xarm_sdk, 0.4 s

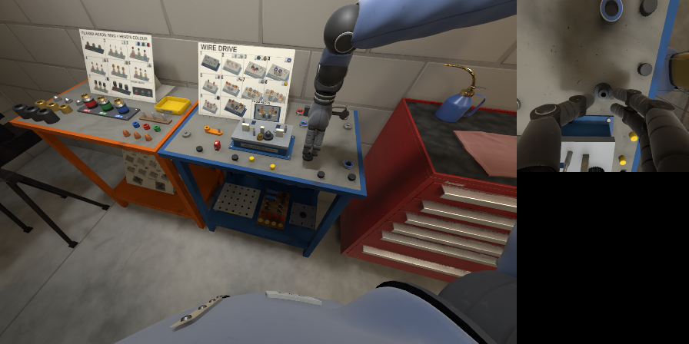R 629 -240 58, -5 2 -100, -94 33 5, 28, tips 0 -26 177, 15 25 178, -15 25 178. Base. Camera 132 -11 535, 63 -4 -77, -7 -100 0
arm.set_servo_cartesian([629.0, -240.0, 58.0, 177.0, -0.1, -109.1])
arm.set_gripper_position(157)
arm.move_thumb(0.0, -25.8, 176.7)
arm.move_index(15.2, 25.1, 177.8)
arm.move_middle(-15.2, 24.5, 178.0)
base.move(0.0, 0.0, 0.0)

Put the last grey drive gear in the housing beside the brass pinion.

arm.set_servo_cartesian([630.0, -240.8, 43.0, 177.0, -0.1, -109.1])
arm.set_gripper_position(88)
arm.move_thumb(0.0, -19.6, 176.7)
arm.move_index(15.2, 18.8, 177.7)
arm.move_middle(-15.2, 18.2, 178.0)
base.move(0.0, 0.1, 0.0)
